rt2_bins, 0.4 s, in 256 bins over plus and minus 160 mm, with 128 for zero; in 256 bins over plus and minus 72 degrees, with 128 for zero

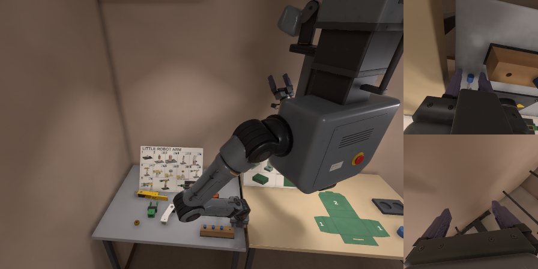R 502 -247 735, 68 0 73, 0 100 0, 94. L 227 108 17, 23 -13 -96, 49 87 0, 40. Base. Camera -361 591 1017, 79 -35 -50, -40 -92 1

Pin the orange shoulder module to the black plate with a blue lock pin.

0 128 128 128 128 128 128 0 128 128 128 128 128 128 255 128 128 128
